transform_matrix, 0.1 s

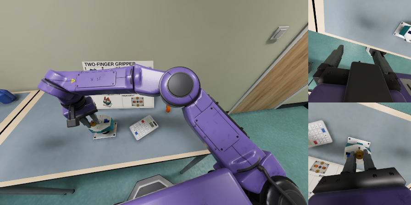R 428 182 955, 0 0 -100, -31 95 0, 25. L 399 481 1074, 0 0 -100, 0 -100 0, 94. Base. Head -15 48. Camera 126 -20 1354, 65 -17 -74, -26 -97 0
right matrix: -0.950 -0.311 -0.003 0.428 -0.311 0.950 0.000 0.182 0.003 0.001 -1.000 0.955; gripper: 0.025
left matrix: 1.000 0.000 0.000 0.399 0.000 -1.000 0.000 0.481 0.000 0.000 -1.000 1.074; gripper: 0.094
base: 0.000 0.000 0.000
head: -0.262 0.838

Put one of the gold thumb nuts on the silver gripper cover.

right matrix: -0.950 -0.311 -0.002 0.428 -0.311 0.950 0.000 0.181 0.002 0.001 -1.000 0.946; gripper: 0.000
